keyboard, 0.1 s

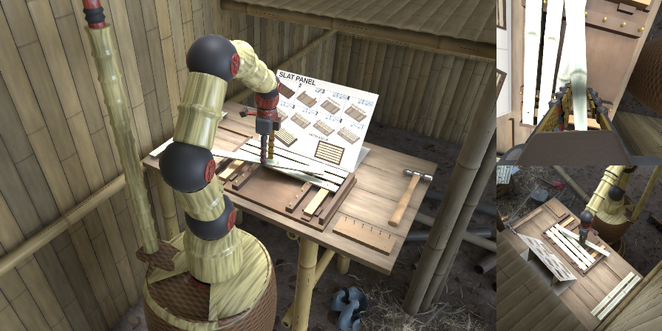R 48 827 1130, -1 100 0, -31 -1 -95, 31. Base. Camera 1713, -1 61 80, 100 2 0

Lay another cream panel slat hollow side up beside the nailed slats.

> d11 f3 s7 e4 x31
